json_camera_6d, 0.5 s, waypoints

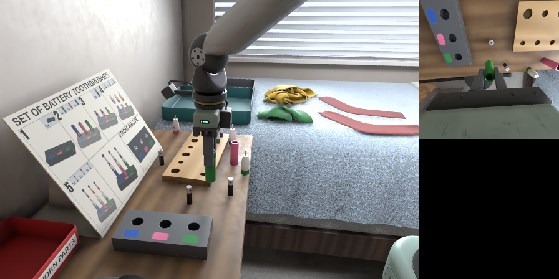R 1 39 679, 1 90 43, 17 -43 89, 23. Base. Camera 467, -1 -90 -43
{"arm": {"position": [0.001, 0.039, 0.679], "rotation": [-0.986, -0.065, 0.155, 0.168, -0.427, 0.889], "gripper": 0.023}, "base": [0.000, 0.000, 0.000]}

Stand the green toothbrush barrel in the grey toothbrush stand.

{"arm": {"position": [-0.033, 0.098, 0.606], "rotation": [-0.986, -0.065, 0.154, 0.167, -0.424, 0.890], "gripper": 0.000}, "base": [0.000, 0.000, 0.000]}
